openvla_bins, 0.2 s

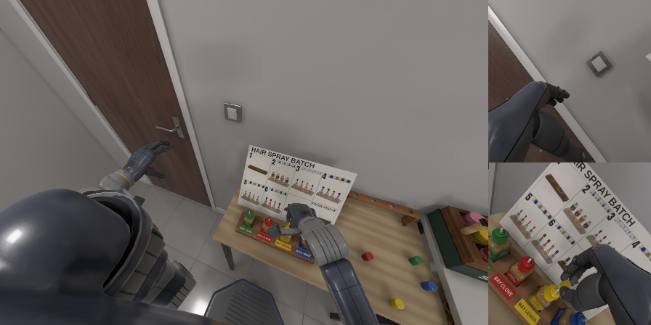R 168 215 577, 0 63 77, 10 -77 63, 6, tips 16 36 124, 24 57 125, 6 58 125, -10 42 56, -22 42 51. L -286 -5 597, 27 -1 96, -27 96 9, 96, tips 15 12 123, 21 -106 124, 4 -106 125, -13 -107 122, -28 -104 102. Base. Camera 733, 0 -67 -74

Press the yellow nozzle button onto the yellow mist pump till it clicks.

129 136 134 128 128 128 0 128 128 128 128 128 128 128 128 128 128 128 128 128 128 128 128 128 128 128 128 128 255 128 128 128 128 128 128 128 128 128 128 128 128 128 128 128 128 128 128
